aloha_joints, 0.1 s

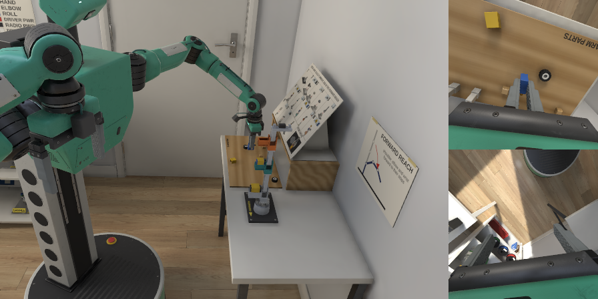R joints 136 69 -96 116 -58 115 -127, 399 -358 525, 1 -1 -100, 0 100 -1, 110. L joints 83 87 -110 94 87 -63 39, 441 628 61, 0 0 -100, -53 85 0, 13. Torso joints 591. Base. Camera 822 -742 903, -30 79 -53, 92 39 6
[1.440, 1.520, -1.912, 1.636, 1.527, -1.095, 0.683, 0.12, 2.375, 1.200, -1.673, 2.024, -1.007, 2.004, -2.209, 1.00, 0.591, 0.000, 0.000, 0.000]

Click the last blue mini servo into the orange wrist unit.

[1.477, 1.536, -1.859, 1.698, 1.519, -1.185, 0.726, 0.00, 2.374, 1.199, -1.673, 2.023, -1.008, 2.004, -2.209, 1.00, 0.591, 0.000, 0.000, 0.000]
